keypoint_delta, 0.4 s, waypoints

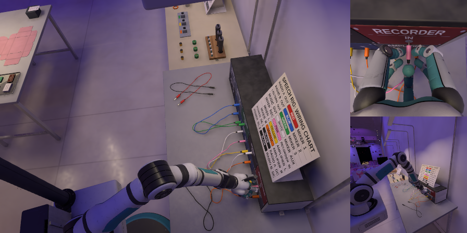R 219 1249 345, 63 77 6, -57 51 -64, 30, tips 0 -25 147, 23 -8 147, 13 19 147, 12 -17 93, -21 -7 146. Base. Camera 2225, -11 84 53, 99 13 0

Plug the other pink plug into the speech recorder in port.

R484507501506493494512491501t500500500i500500500m500500500r500500500l500500500
